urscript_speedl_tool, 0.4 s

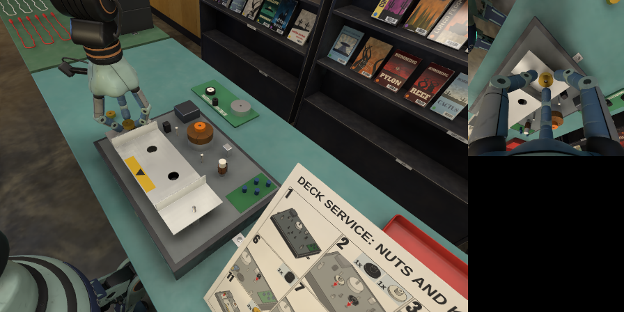R -217 382 431, 0 100 -1, 59 0 80, 32, tips 0 -24 146, 20 12 147, -20 12 147. Base. Camera 1295, 5 75 66, 100 -6 0

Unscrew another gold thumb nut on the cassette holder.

speedl(in_tool([0.001, 0.001, 0.004, 0.00, 0.00, 0.00]), a=5)
rq_move(216)
set_thumb([0.000, 0.010, -0.002])
set_index([-0.011, -0.007, -0.002])
set_middle([0.013, -0.010, -0.002])
set_base([0.000, 0.000, 0.000])
